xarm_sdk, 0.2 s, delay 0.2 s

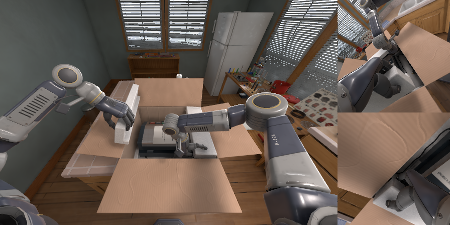R 411 -159 1150, 1 -93 -38, -1 38 -93, 35, tips 15 14 124, 20 63 125, 3 64 125, -13 67 121, -28 83 110. L 429 198 1313, 0 3 -100, 0 100 3, 34, tips 15 -20 124, 21 -69 125, 4 -69 126, -13 -70 121, -28 -72 109. Base. Head 0 41. Camera 119 2 1670, 75 0 -66, 0 -100 0
right.set_servo_cartesian([411.4, -159.2, 1150.5, -112.2, -0.3, -179.4])
right.set_gripper_position(309)
right.move_thumb(14.7, 13.7, 124.3)
right.move_index(20.4, 63.2, 124.9)
right.move_middle(3.3, 64.0, 125.3)
right.move_ring(-12.8, 66.7, 120.8)
right.move_little(-27.5, 83.4, 109.6)
left.set_servo_cartesian([429.3, 197.7, 1313.3, 178.2, -0.2, -179.9])
left.set_gripper_position(304)
left.move_thumb(15.2, -19.8, 124.2)
left.move_index(20.9, -69.2, 125.0)
left.move_middle(4.0, -68.9, 125.6)
left.move_ring(-12.6, -69.5, 121.4)
left.move_little(-27.5, -72.2, 109.2)
base.move(0.0, 0.0, 0.0)
head.move(0.1, 41.3)

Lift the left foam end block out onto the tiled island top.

right.set_servo_cartesian([413.0, -157.9, 1215.9, -114.7, -0.2, -179.4])
right.set_gripper_position(176)
right.move_thumb(17.4, 43.1, 117.5)
right.move_index(20.0, 47.7, 119.7)
right.move_middle(3.9, 53.9, 121.7)
right.move_ring(-12.5, 65.0, 120.8)
right.move_little(-27.5, 83.1, 109.8)
left.set_servo_cartesian([429.6, 197.6, 1314.5, 178.1, 0.0, -179.9])
left.set_gripper_position(173)
left.move_thumb(14.8, -47.8, 116.1)
left.move_index(20.0, -54.2, 121.1)
left.move_middle(4.2, -62.0, 123.8)
left.move_ring(-12.6, -66.1, 120.5)
left.move_little(-26.9, -70.2, 109.1)
base.move(0.0, 0.1, 0.0)
head.move(0.0, 41.3)
